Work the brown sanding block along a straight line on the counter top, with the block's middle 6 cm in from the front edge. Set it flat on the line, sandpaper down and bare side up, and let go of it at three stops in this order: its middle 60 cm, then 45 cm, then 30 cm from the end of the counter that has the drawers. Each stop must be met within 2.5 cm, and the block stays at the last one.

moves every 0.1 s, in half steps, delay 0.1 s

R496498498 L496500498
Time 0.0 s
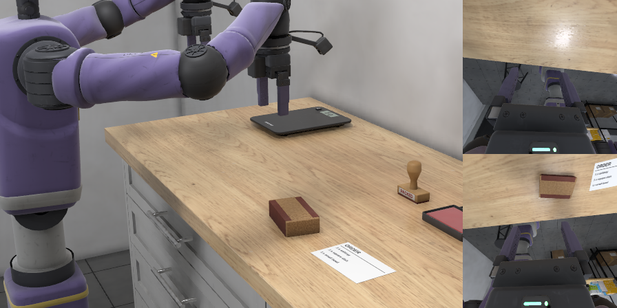C519 R513596585500600500541500409068e483568542 L477591672500600500541500409068e425566678

R497504497500506500500
R500510494500516500500e500496500
R503520489500534500500e499490493
R506528486501552499500e497496489
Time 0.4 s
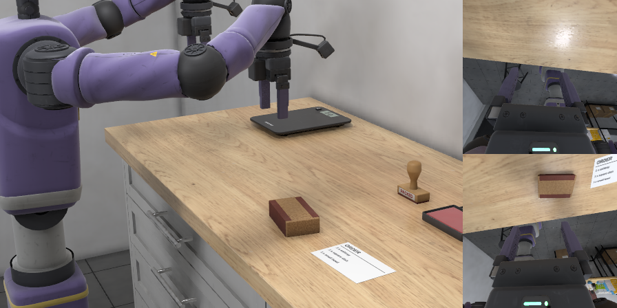C519 R514599584500600500527500404068e482567540 L477591672500600500541500409068e425566678

R509536480501564499500
R512544478500570500500
R513550476500572500500
R512552478500572500500
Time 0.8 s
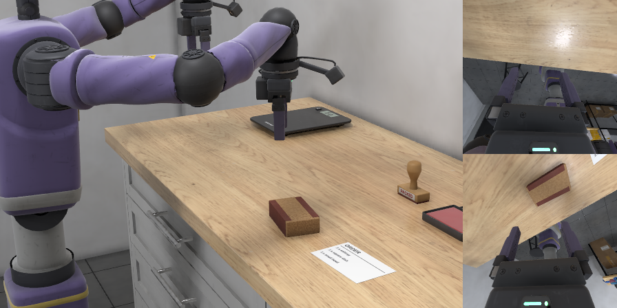C519 R517609580500600500475500403068e481570537 L477591672500600500541500409068e425566678

R511552479500572500500
R509554480500572500500
R506554483500572497500
R506554486500570497500
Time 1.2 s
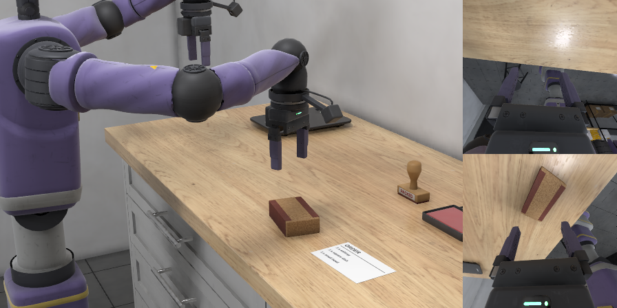C519 R520621575500600500427500432068e481576535 L477591672500600500541500409068e425566678

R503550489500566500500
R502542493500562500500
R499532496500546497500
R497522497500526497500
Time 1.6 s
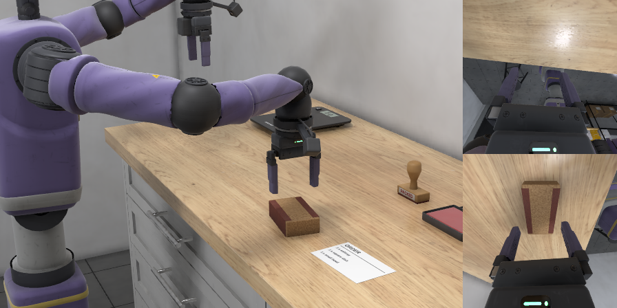C519 R521631574500600500404500470068e480580535 L477591672500600500541500409068e425566678

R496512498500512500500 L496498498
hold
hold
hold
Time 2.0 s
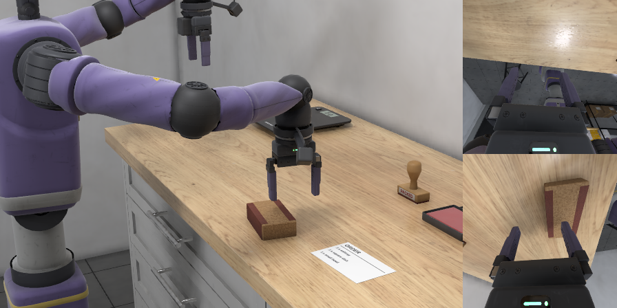C519 R521633574500600500403500476068e480581535 L477591672500600500541500409068e426566678

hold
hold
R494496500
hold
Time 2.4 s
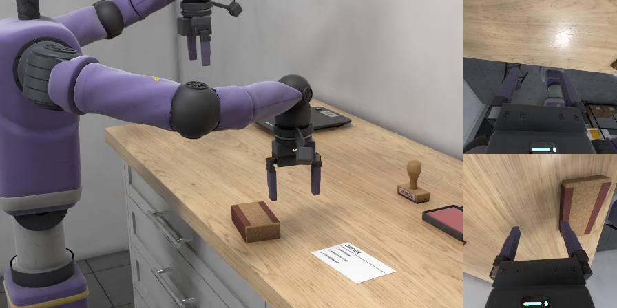C519 R521633574500600500403500476068e480581535 L477591672500600500541500409068e426566678

R494498500
hold
hold
R479498495500502500500
R459500492
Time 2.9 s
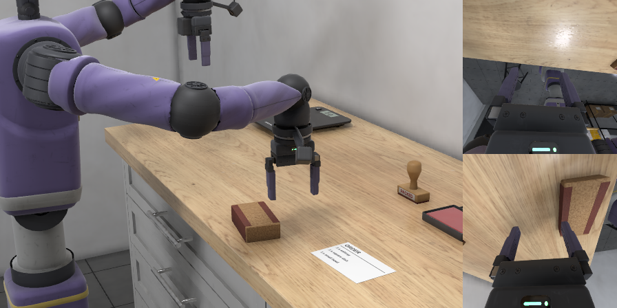C519 R519633573500600500403500476068e479581533 L477591672500600500541500409068e426566678

R444502487
R435504484
R442506486
R454508489
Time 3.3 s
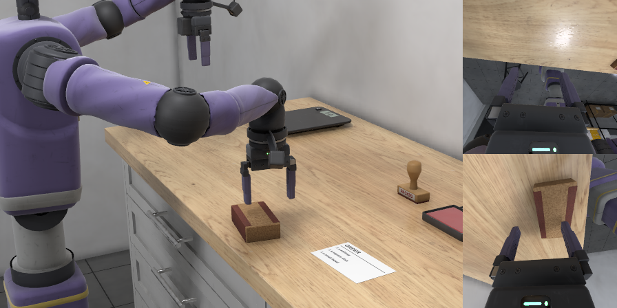C519 R507634570501600500403501476068e475581524 L477591672500600500541500409068e426566678

R469510493
R483514497
R493524498
R496534498
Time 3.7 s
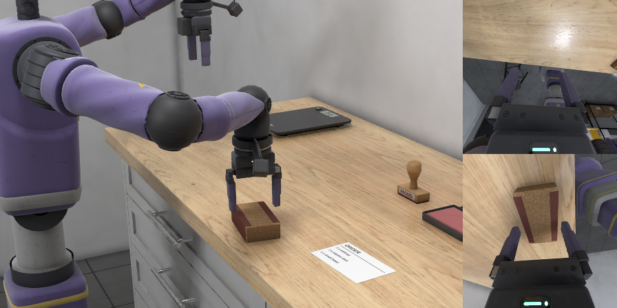C519 R504638569500600500403500476068e473582522 L477591672500600500541500409068e426566678

R497532500
R497524500
R497514500
R497506500
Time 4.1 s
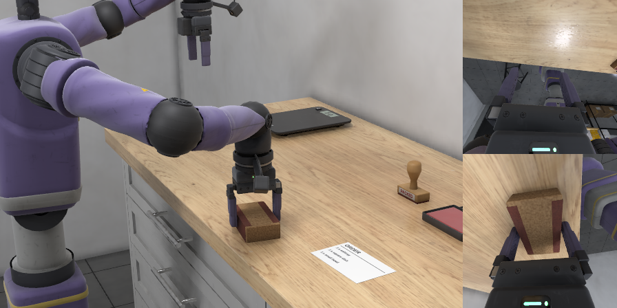C519 R504644569500600500403500476068e473584523 L477591672500600500541500409068e426566678

hold
hold
R496498501501500499482
hold
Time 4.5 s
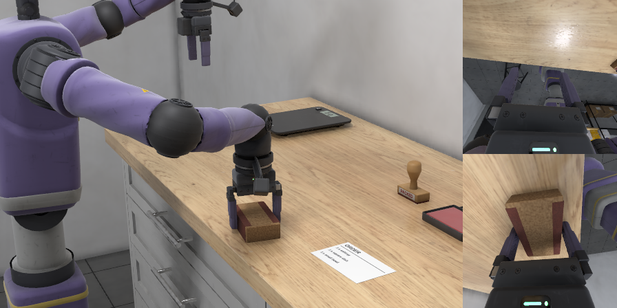C519 R504644569500600500403500476068e473584523 L477591672500600500541500409068e426566678

R497498500500500500500
hold
hold
hold
R497494500
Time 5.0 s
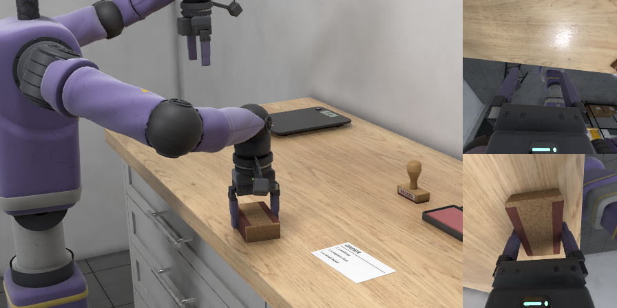C519 R504644569500600500403500476061e473584523 L477591672500600500541500409068e426566678

R494476503
R493458507
R490454518
R485460525
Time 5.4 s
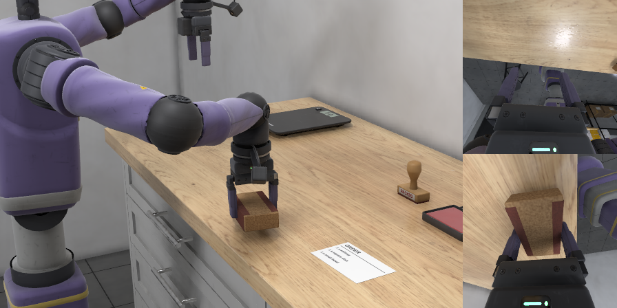C519 R502637571500600500403500476061e474582523 L477591672500600500541500409068e426566678

R488476519
hold
hold
hold
hold
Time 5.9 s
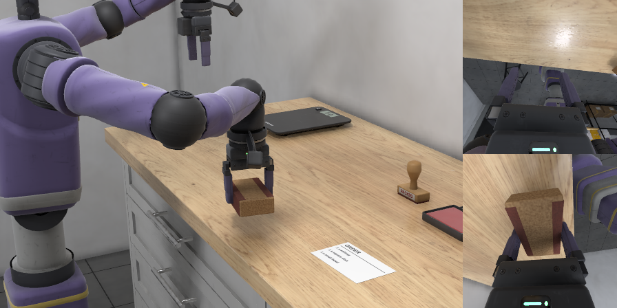C519 R501634574500600500403500476061e475582524 L477591672500600500541500409068e426566678

R488500517500498500500
R478500538500496500500
R467502561500492500500
R460502579500490500500
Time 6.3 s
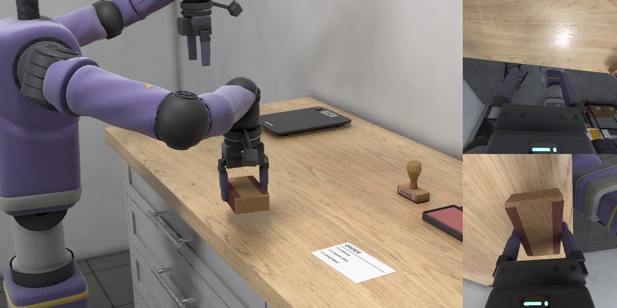C519 R497634582500600500404500473061e477583529 L477591672500600500541500409068e426566678

R454502588500490500500
R451504591500490500500
R452508586501490501500
R458514581503490500500
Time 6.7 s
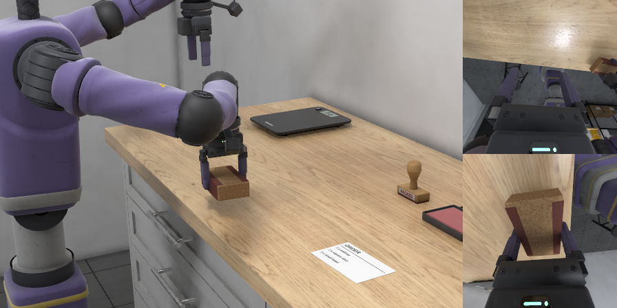C519 R488636602500600499406499466061e481587546 L477591672500600500541500409068e426566678

R467524561501490499500
R476532539501492499500
R487528518503494500500
R496520504
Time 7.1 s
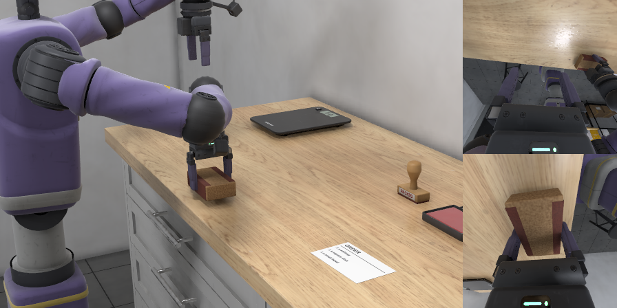C519 R483642612500600500408500460061e481591556 L477591672500600500541500409068e426566678

R499512499
R499506496500500500500
hold
hold
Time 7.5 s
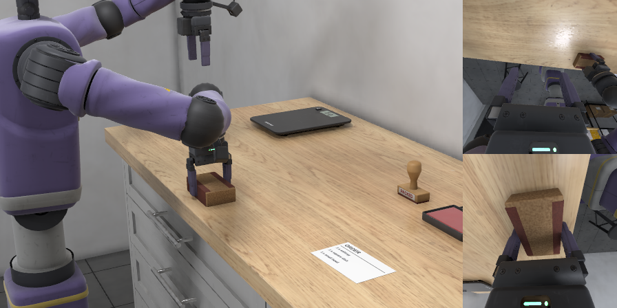C519 R483644612500600500409500459061e481592556 L477591672500600500541500409068e426566678

R497500497500500500514
hold
hold
hold
R499488499
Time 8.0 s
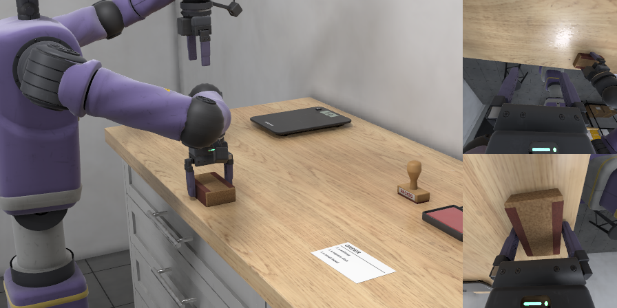C519 R482644612500600500409500459068e480592556 L477591672500600500541500409068e426566678

R499470499
R500448494 L497504489500504500500
R503426489 L499512473500514500500e506498497
R511426468499500501500e506474497 L503522451500528500500e506492495
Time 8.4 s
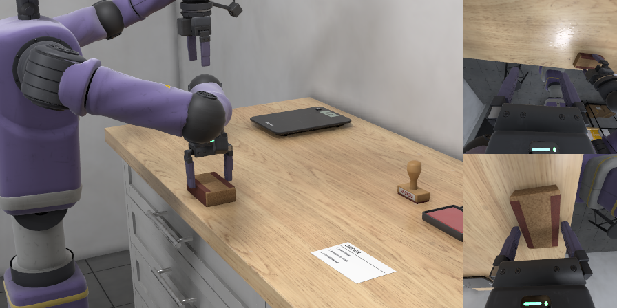C519 R483636612500600500409500459068e482586555 L477592670500600500538500408068e426566678

R524444438e506468451 L503532428500544500500e513492490
R534466416 L505540412500558500500e522502482
R538478406 L507542405500564500500e529510478
R540484405 L506544407499566499500e535518473
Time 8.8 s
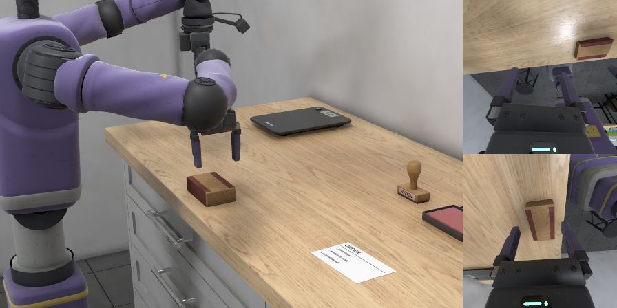C519 R489625598500600500409500459068e481581539 L479600655500600501502501400068e429566675

R538486406 L505544410499566499500e538524467
R538486409 L505546410500566500500e544522459
R539486408 L507546408500566500500
R538488409 L507546411497564500500
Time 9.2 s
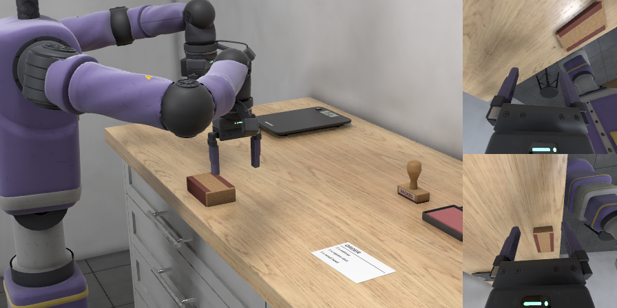C519 R498622577500600500409500459068e475578524 L481610634500600501454501411068e438570667

R537486411e471480458 L504550414497564500500
R529488423 L504558422499564499500
R521492444 L502568435499558499500
R512496466 L500566456499544499500
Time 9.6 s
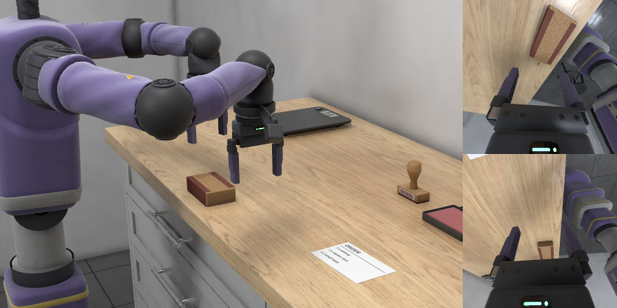C519 R506619559499600500409500459068e469575516 L482623616500600500418500443068e445577656

L499552479499526499500e506540475
L497534494500512500500
hold
L497502500500502497500
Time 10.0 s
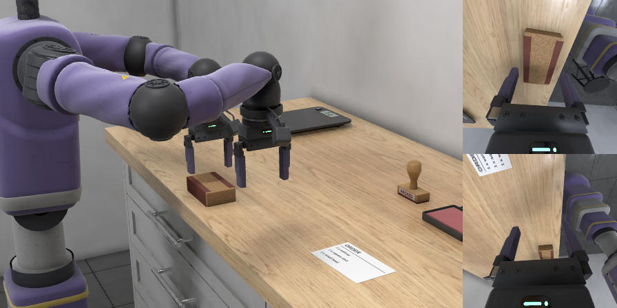C519 R507619556500600500409499459068e469575515 L483633611499600500409499459068e445582653

L497498500
R497498500
hold
hold
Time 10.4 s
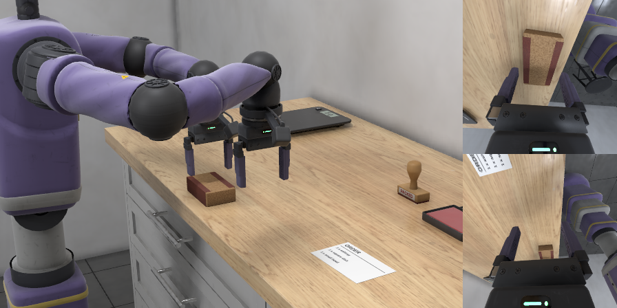C519 R507619556500600500409499459068e469575515 L483633611500600500409500459068e445582653

hold
L494498503
R497498503
hold
L496498501
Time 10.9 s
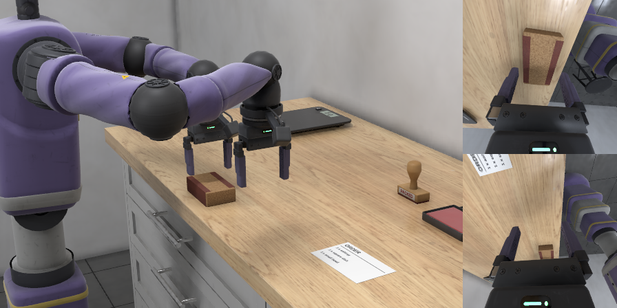C519 R507619556500600500409499459068e469575515 L482633612500600500409500459068e445582654

hold
L496500501
L496512501
L497524500499498501500
L497532500
L497536503500500500500
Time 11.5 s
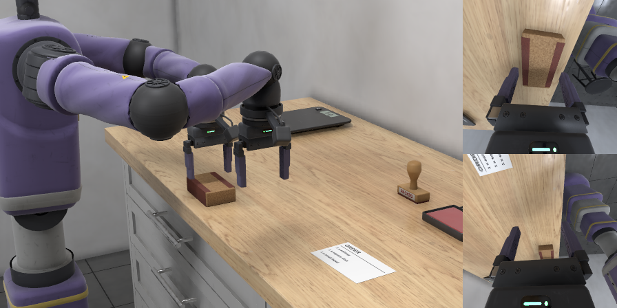C519 R507619556500600500409500459068e469575515 L483637611500600500409499458068e445585653

L496532501
L496524501
L496514501
L496506501
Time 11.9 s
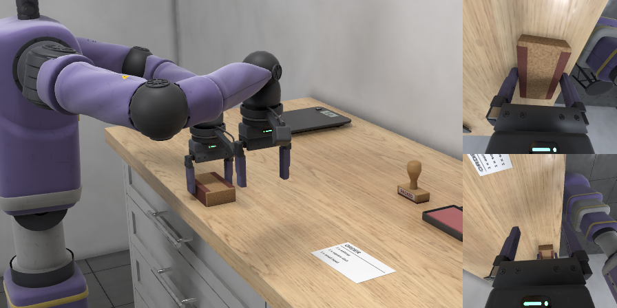C519 R507619556500600500409499459068e469575515 L482643612500600500409499459068e444588652

hold
hold
L497498500500500500482
hold
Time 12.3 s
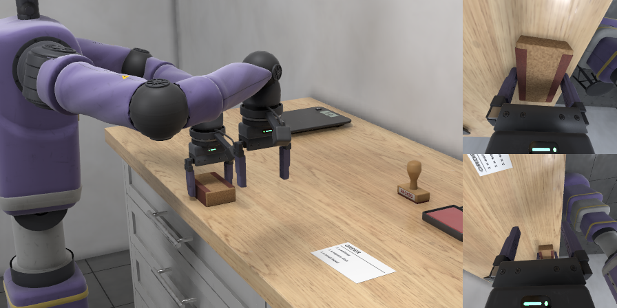C519 R507619556500600500409499459068e469575515 L482644612500600500409500459068e444588652

hold
hold
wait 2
L494498505
L488498522
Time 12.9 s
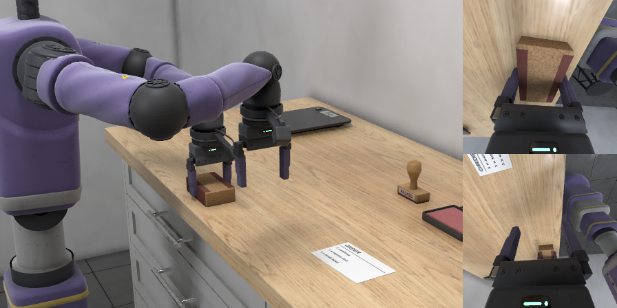C519 R507619556500600500409499459068e469575515 L482644612500600500409500459061e444588652

L480498540
L468498563
L461500581
L458500589
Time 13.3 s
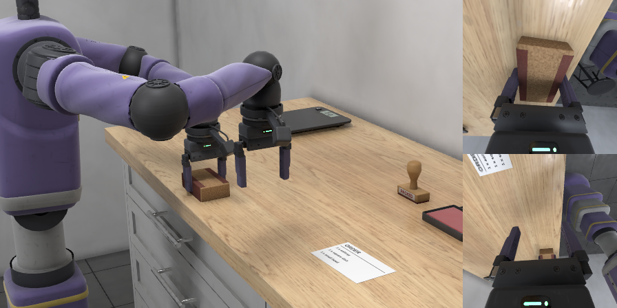C519 R507619556500600500409499459068e469575515 L478644622500600500409500459061e437588664

L458500587e452484559
L462500577e455484548
L470498564
L479498542500502500500
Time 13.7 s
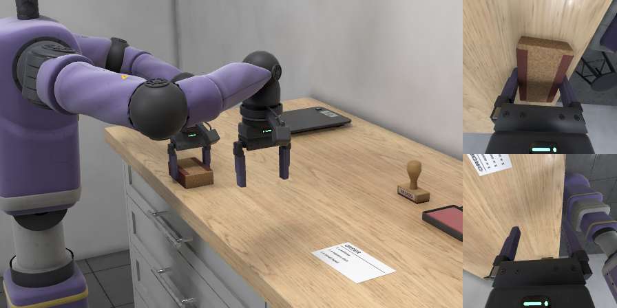C519 R507619556500600500409499459068e469575515 L470644640500600500409500459061e426585676

L487500524
L492500515
L494500508
L496498504
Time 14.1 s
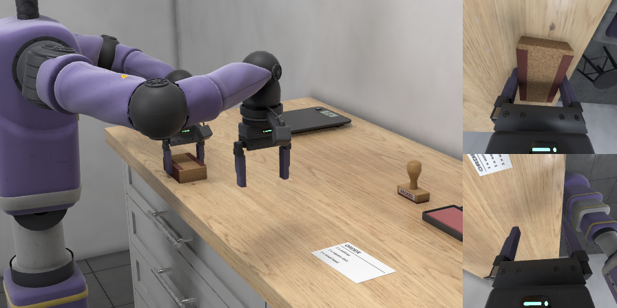C519 R507619556500600500409499459068e469575515 L468644645500600500409500459061e423585678

hold
hold
hold
L496500501500500500515
hold
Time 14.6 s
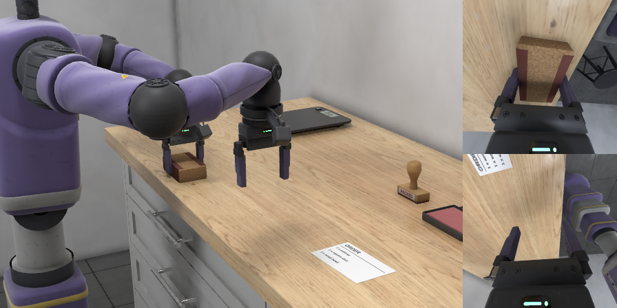C519 R507619556500600500409499459068e469575515 L467644646500600500409500459061e423585678

hold
hold
L497494500
L497476500501500499500
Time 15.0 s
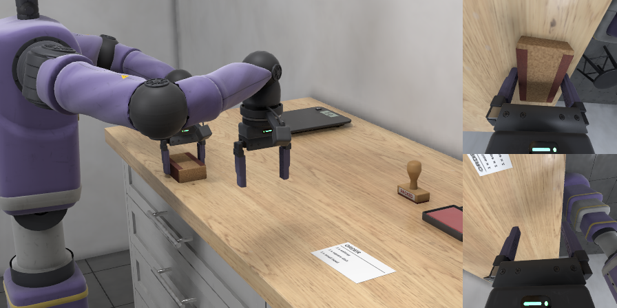C519 R507619556500600500409499459068e469575515 L467644646500600500409499459068e423585678

L497458500
L497452500
L497454500
L497472500
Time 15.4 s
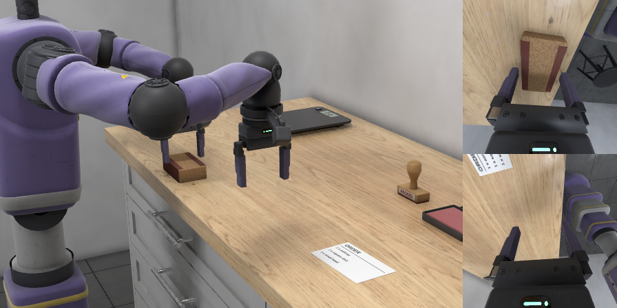C519 R507619556500600500409499459068e469575515 L467635646500600500409500459068e423580679

L497490500
hold
hold
L497514503
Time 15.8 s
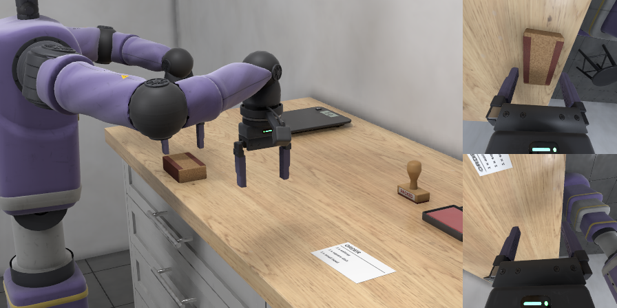C519 R507619556500600500409499459068e469575515 L467633646500600500409500459068e423580679

L497526503
L497534500
L497536500500500500500
L496532501
